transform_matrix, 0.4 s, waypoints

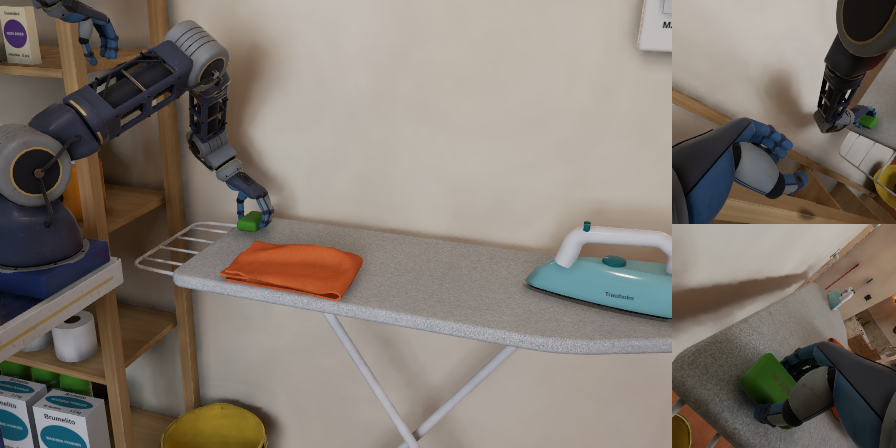R 732 -264 905, 0 0 -100, 1 -100 0, 47, tips 12 7 105, 18 67 105, 3 67 105, -11 67 102. L 519 -55 1295, 17 -3 -98, -97 18 -18, 31, tips 12 -18 104, 18 -61 105, 3 -61 105, -11 -61 103. Camera -602 -962 1465, 88 32 -36, 35 -94 0
right matrix: 1.000 0.008 0.001 0.732 0.008 -1.000 0.000 -0.264 0.001 0.000 -1.000 0.905; gripper: 0.047; thumb: 0.012 0.007 0.105; index: 0.018 0.067 0.105; middle: 0.003 0.067 0.105; ring: -0.011 0.067 0.102
left matrix: -0.180 -0.968 0.173 0.519 -0.984 0.177 -0.029 -0.055 -0.002 -0.176 -0.984 1.295; gripper: 0.031; thumb: 0.012 -0.018 0.104; index: 0.018 -0.061 0.105; middle: 0.003 -0.061 0.105; ring: -0.011 -0.061 0.103

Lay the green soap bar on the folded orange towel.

right matrix: 1.000 0.008 0.001 0.715 0.008 -1.000 0.000 -0.280 0.001 0.000 -1.000 0.954; gripper: 0.032; thumb: 0.013 0.025 0.102; index: 0.017 0.056 0.104; middle: 0.003 0.062 0.104; ring: -0.010 0.065 0.102
left matrix: -0.180 -0.968 0.173 0.519 -0.984 0.178 -0.029 -0.055 -0.002 -0.176 -0.984 1.295; gripper: 0.030; thumb: 0.012 -0.017 0.104
